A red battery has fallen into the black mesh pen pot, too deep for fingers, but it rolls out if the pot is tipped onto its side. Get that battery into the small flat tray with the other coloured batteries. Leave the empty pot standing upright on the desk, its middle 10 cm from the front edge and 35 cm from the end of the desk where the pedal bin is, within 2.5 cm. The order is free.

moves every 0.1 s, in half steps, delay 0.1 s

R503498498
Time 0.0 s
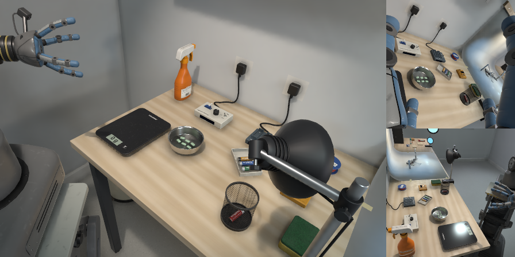C538 R432569412596507529528508404126t500427623i572500623m500572623r428500623e394505365

Ri502500499r498500499
Ri509500496r491500496
Ri512500494r488500494
Ri520500488r480500488
hold
Ri512500491r488500491
Ri506500495r494500495
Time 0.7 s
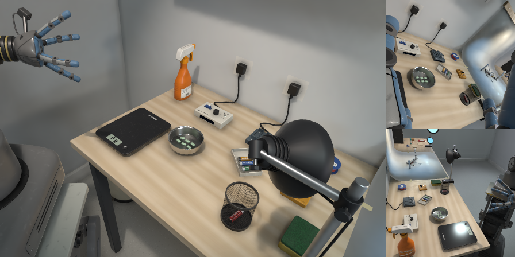C538 R432569412596507529528508404126t500427623i590500614m500572623r410500614e394505365

hold
hold
R506500495
R512502493500502503500
R526506488499506506500
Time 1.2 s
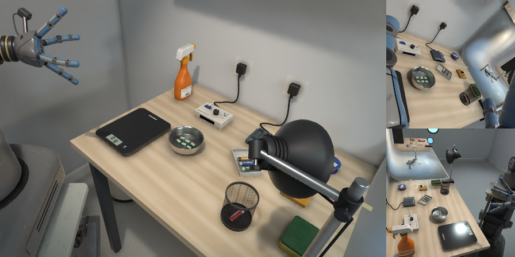C538 R433569412596507529528508404126t500427623i596500609m500572623r404500609e395505365

R541510482499508506500
R558514477499510508500
R573520470498514511500
R585524464497516512500
R592526459497518512500
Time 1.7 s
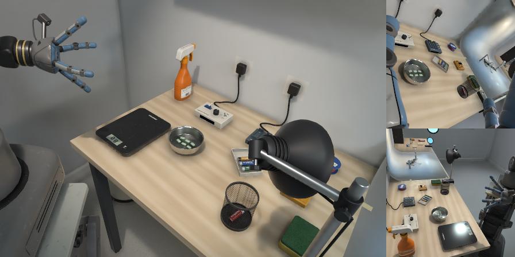C538 R445573406597514520519508402126t500427623i596500609m500572623r404500609e401504367

R594528455498518514500
R594530452498518514500
R593528450498518514500
R592528449496518515500
R590528447498518517500
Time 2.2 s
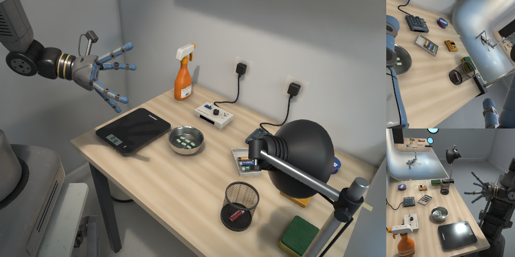C538 R473582392596528501499506400126t500427623i596500609m500572623r404500609e420502369

R590528447499518516500
R589528446498516514500
R588528444498516514500
R587528442501516514500
R586528441501516514500
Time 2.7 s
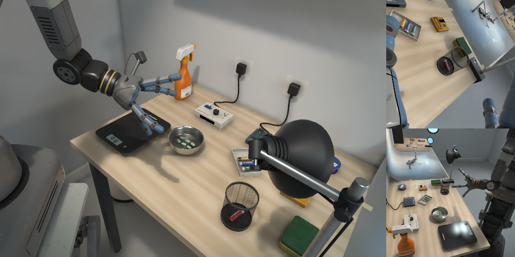C538 R495590379591540486484504401126t500427623i596500609m500572623r404500609e436502367

R584528439501514514500
R584528439501512514500
R580530440501512512500
R572534446501512512500
R559534458501510512500
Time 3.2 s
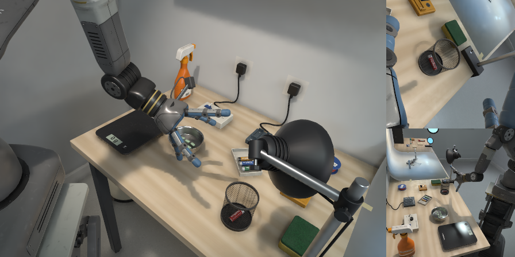C538 R517599362582552475470501405126t500427623i596500609m500572623r404500609e455506359

R546532471502508509500
R530526483502506506500
R516520491504504505500
R506510495
hold
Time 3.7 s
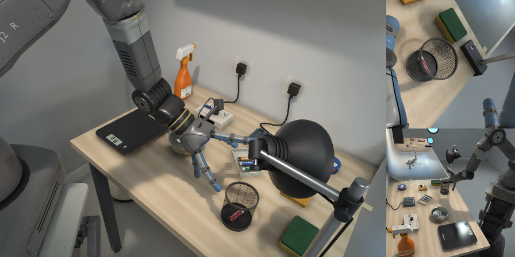C538 R528608354575559470463500407126t500427623i596500609m500572623r404500609e464511355

hold
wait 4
R502504496
R506512491
R510526487
R516542485t500504500m500496500
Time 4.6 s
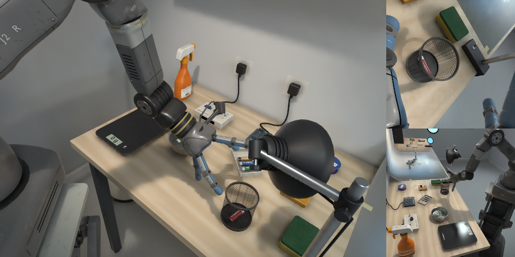C538 R529610354575559470463501407126t500427623i596500609m500572623r404500609e466513355

R526554485t500509503i499500501m500488504r501500501
R532560483t500503500i500500499m500496500r500500499
R531554484t500509500m500493500
R528544487t500506501i499500501m500490502r501500501
R520528490t500500499i502500498m500500499r498500498
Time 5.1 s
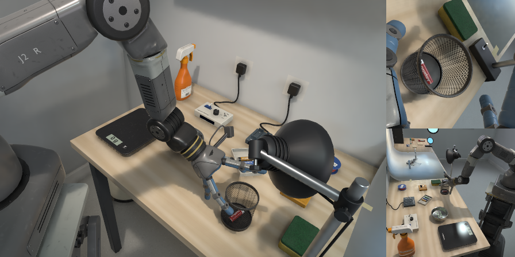C538 R536625350575559470462500407117t500434624i595500610m500565625r405500610e474526355

R512514493t500500499m500500499
R505504496
Rt500503499i502500498m500500498r498500498
Rt500504500m500498499
Rt500504500m500497499
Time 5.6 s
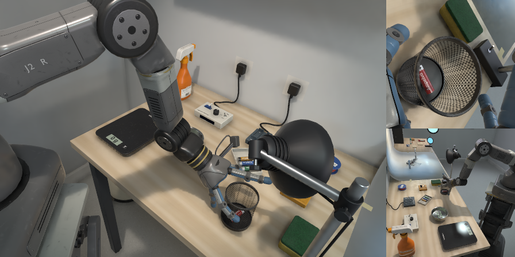C538 R539629348575559470463501407109t500439623i594500611m500561624r406500611e477531354

Rt500504500m500496500
Rm500495500
Rt500502500m500495500
Rt500502500m500495500
Rt500497500m500495500
Rt500497500m500495500
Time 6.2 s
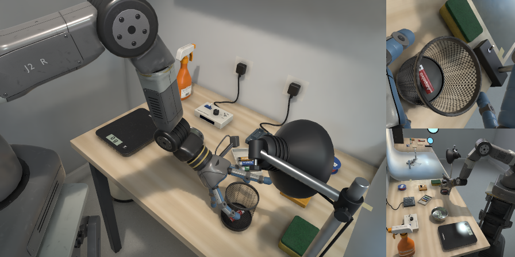C538 R539629348575559470463501407097t500444623i594500611m500554623r406500611e477531354

Rm500495500
Rm500495500
Rm500495500
Rm500495500
Rm500495500
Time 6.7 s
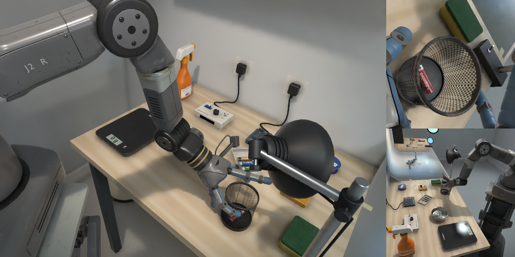C538 R539629348575559470463501407092t500441623i594500611m500546623r406500611e477531354

Rm500495500
Rt500507500
R500498500t500518500i501500499m500481497r499500499
Rt500530497i498500501m500466489r501500501
Rt500535492i496500503m500458480r504500503
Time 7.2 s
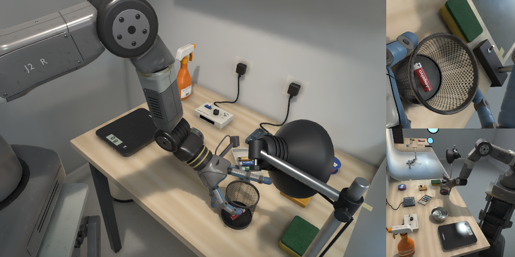C538 R539629348575559470463501407075t500450624i593500611m500538623r407500611e477531354

Ri495500504m500461481r505500504
Rt500536489i496500503m500457477r506500504
Rt500535490r506500504
Ri498500501m500456477
Rm500456478r505500503
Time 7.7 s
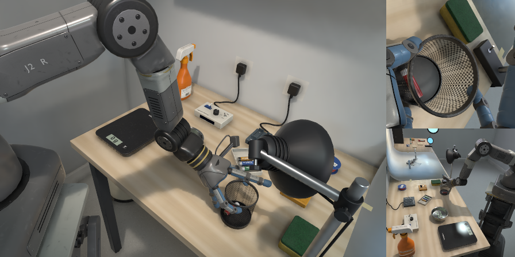C538 R539629348575559470463501407071t500453623i586500617m500538622r414500617e477531354

Ri499500501r505500503
Ri497500502m500456477r505500503
R499492498501500502500
R499486498505500504500i498500501m500455476r503500501
R503478500509502506500
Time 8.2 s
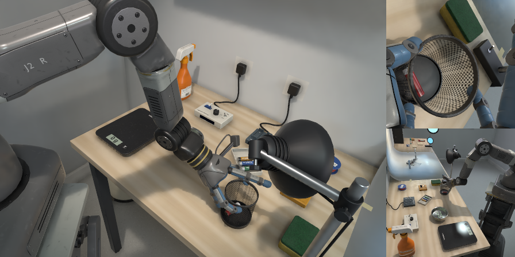C538 R539628348575560471463501407071t500453623i583500619m500538622r420500620e476530354

R505470506513504508500
R508464514519504508500i499500501m500455477r503500501
R512462523524502509500
R516464535528502511500
R522466546530502510500i502500499m500455476r502500501
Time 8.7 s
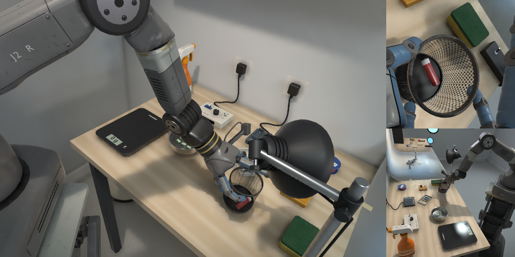C538 R542621353569570480459514410071t500454623i582500619m500538622r423500621e474521350

R526472551530500510500
R524480552530500510500
R522484553532500509500
R520488553532498509500
R517492550532498509500
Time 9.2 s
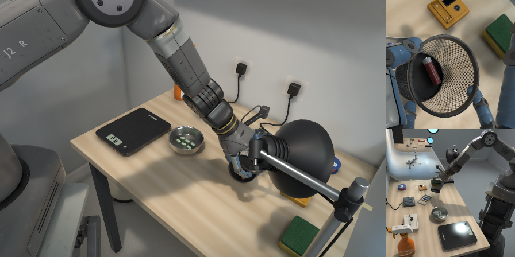C538 R548616368562579501456535417071t500454623i584500618m500538622r423500621e474517348

R513496548532498509500
R509500546530498510500
R508502541529498508500
R509502538528498507500
R508504537529498508500
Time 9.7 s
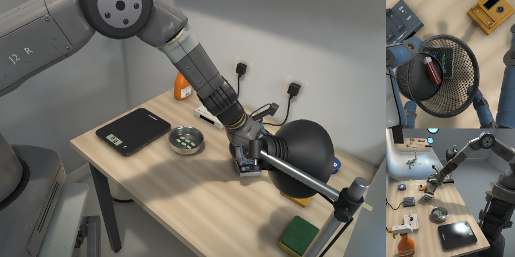C538 R551616381555580525454554429071t500454623i584500618m500538622r424500621e476521347

R504508539530498510500
R503510540532500509500
R501512542532500506500
R501512542532500506500
R501516542534500505500
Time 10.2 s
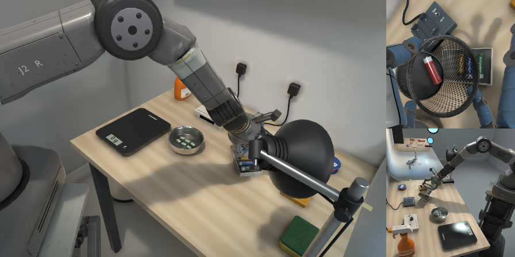C538 R552620393549573547450568447071t500454623i584500618m500538622r424500622e479528347

R501518544532500503500
R499520546531500502500
R498524547534502502500
R498526547533502500500
R496528545530502500500
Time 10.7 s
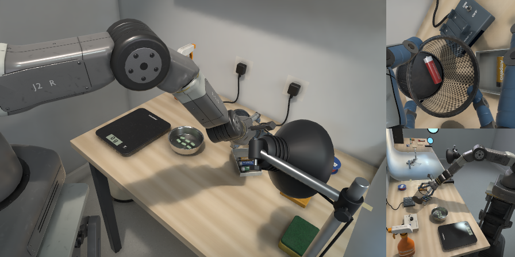C538 R553626407548557567447579471071t500454623i584500618m500538622r424500622e482542349

R496526538526504501500
R495522526522504499500
R494514519516502498500
R496510511510500500500
R498504504506500501500
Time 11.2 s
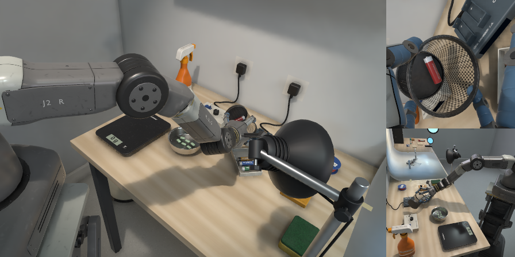C538 R552632415550543575447584488071t500454623i584500618m500538622r424500622e481557351

hold
hold
hold
R499498498503502500500
R499500496504502499500
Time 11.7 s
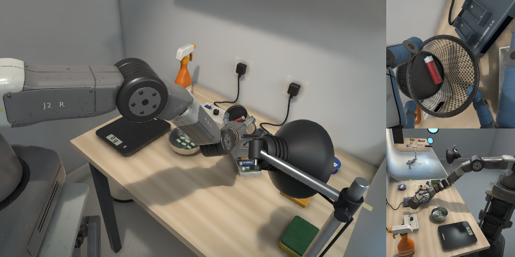C538 R552633416550542576446584490071t500454623i584500618m500538622r424500622e481559351

R500502493507502500500
R501502492510502500500
R500504490513502500500
R500504490513504500500
R500502493510502500500
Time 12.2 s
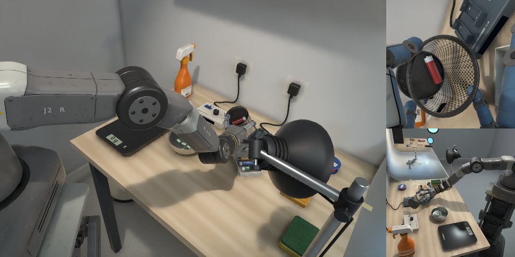C538 R552634414552535578446584499071t500454623i584500618m500538622r424500622e481563350

R499500496510500500500
R499498496511500502500
R499498496510500503500
R499498496508500501500
R499498496510500500500
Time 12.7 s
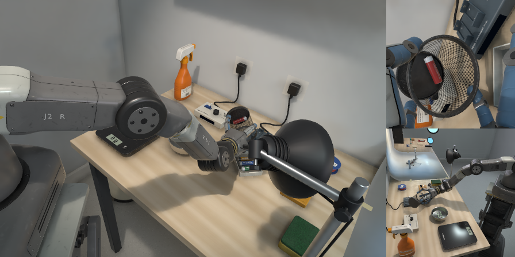C538 R553634413552529581445583506071t500454623i584500618m500538622r424500622e481567348

R499496496510500500500
R499496496508500501500
R499496496510500503500
R499494498511500502500
R499494498510500500500
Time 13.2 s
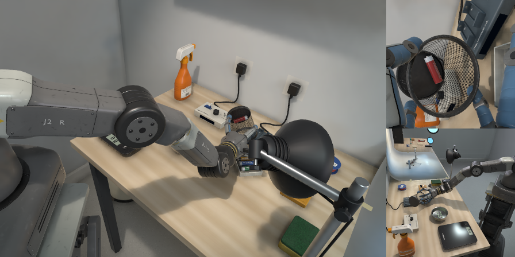C538 R553634413552523583444582513071t500454623i584500618m500538622r424500622e480570347

R498494497508500501500
R500492497510500500500
R500494497510500500500
R499494498510500503500
R499492498510500503500
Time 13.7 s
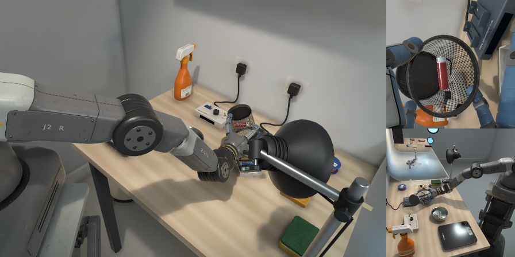C538 R553633413552515584443580520071t500454623i584500618m500538622r424500622e479575346

R499494498510500500500
R498494497510500500500
hold
R499498498
hold
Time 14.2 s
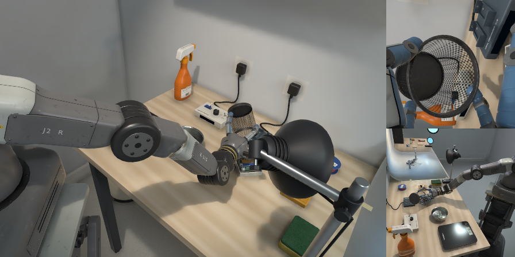C538 R553632412551511585443578525071t500454623i584500618m500538622r424500622e479577345

hold
R500494500497498500500
R500492500493498500500
R502490499488498501500
R500486500484496502500
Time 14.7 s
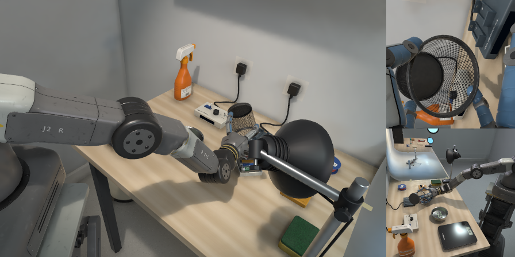C538 R553631412550515585442579520071t500454623i584500618m500538622r424500622e480574346

R497482500478494501500
R494478499473492500500
R492476499468492501500
R490474497466492501500
R488474497463494500500
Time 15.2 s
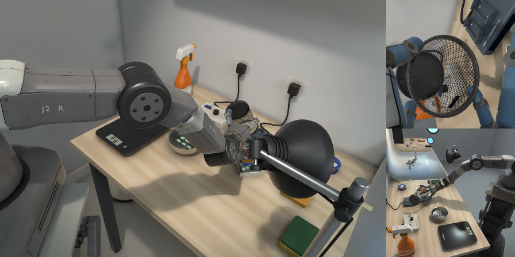C538 R552627412545536582441580498071t500454623i584500618m500538622r424500622e483559347

R486474498462496499500
R483474498463496498500
R481474494465496496500
R477474492465496496500
R474474489464498495500
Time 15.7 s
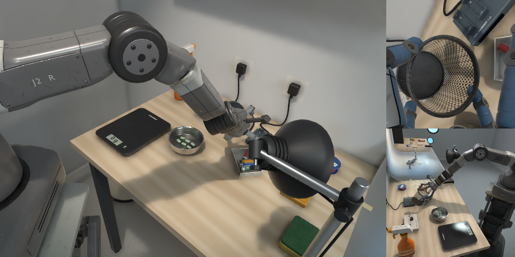C538 R547621411543563564443574464071t500454623i584500618m500538622r424500622e479536352

R470472487464498495500
R466474485464498495500
R461474482464500492500
R454476479464500492500
R449478476464500489500
